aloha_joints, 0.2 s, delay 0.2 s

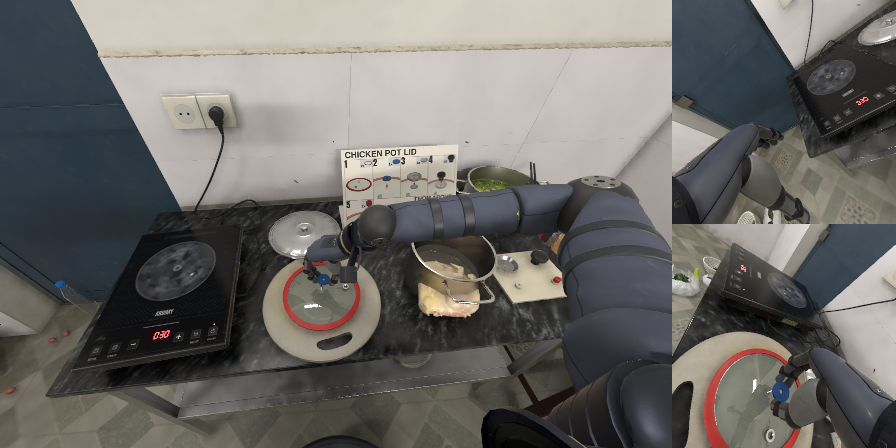R joints 85 52 -101 120 63 -44 28, 468 -105 79, 0 0 -100, 64 77 0, 22, tips 15 28 124, 24 65 125, 6 65 125, -10 42 56, -22 42 51. L joints 59 124 -62 131 94 -44 15, 339 457 212, 0 0 -100, -100 0 0, 96, tips 15 12 123, 21 -106 124, 4 -106 125, -13 -107 122, -28 -104 102. Torso joints 611. Base. Head -18 43. Camera 129 -25 578, 69 -23 -68, -31 -95 0
[1.028, 2.161, -1.083, 2.295, 1.645, -0.766, 0.266, 1.00, 0.015, 0.012, 0.123, 0.021, -0.106, 0.124, 0.004, -0.106, 0.125, -0.013, -0.107, 0.122, -0.028, -0.104, 0.102, 1.486, 0.906, -1.767, 2.096, 1.103, -0.773, 0.484, 0.23, 0.015, 0.028, 0.124, 0.024, 0.065, 0.125, 0.006, 0.065, 0.125, -0.010, 0.042, 0.056, -0.022, 0.042, 0.051, 0.611, 0.000, 0.000, 0.000, -0.314, 0.751]

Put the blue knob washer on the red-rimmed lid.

[1.028, 2.161, -1.082, 2.295, 1.646, -0.766, 0.266, 1.00, 0.015, 0.012, 0.123, 0.021, -0.106, 0.124, 0.004, -0.106, 0.125, -0.013, -0.107, 0.122, -0.028, -0.104, 0.102, 1.446, 0.884, -1.771, 2.077, 1.045, -0.757, 0.510, 0.08, 0.016, 0.040, 0.121, 0.023, 0.058, 0.123, 0.006, 0.059, 0.123, -0.011, 0.042, 0.057, -0.022, 0.042, 0.051, 0.611, 0.000, 0.000, 0.000, -0.314, 0.751]
